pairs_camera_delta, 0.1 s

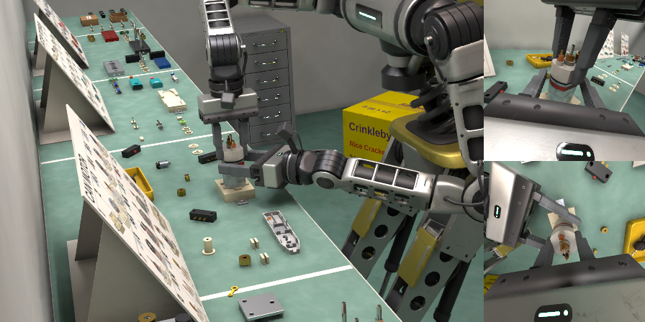R -21 -20 1537, 7 92 37, -96 17 -23, 39. L -18 2 1546, -89 -7 45, 44 -37 82, 64. Base. Camera 642, -8 -93 -37

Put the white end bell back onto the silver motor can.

R: position x=+0 y=-2 z=-1 rotation rx=-0.2 ry=+0.0 rz=+0.1 grip=-10 | L: position x=+0 y=+0 z=+0
